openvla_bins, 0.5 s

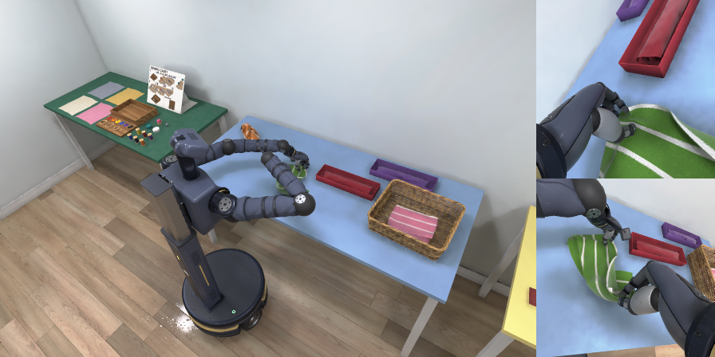R 61 -4 1700, -11 67 73, 83 -34 43, 0, tips 14 39 125, 16 53 126, 7 44 67, -10 42 60, -21 41 54. L 206 -55 1955, 11 75 66, -95 28 -17, 12, tips 15 -28 125, 15 -67 125, 7 -43 74, -10 -41 66, -21 -39 59. Base. Camera 1336, -10 -72 -69

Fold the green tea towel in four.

128 128 128 128 128 128 0 128 128 128 128 128 128 128 128 128 128 128 128 128 128 128 128 128 129 128 128 128 0 128 122 128 129 133 128 128 128 128 128 128 128 128 128 128 128 128 128
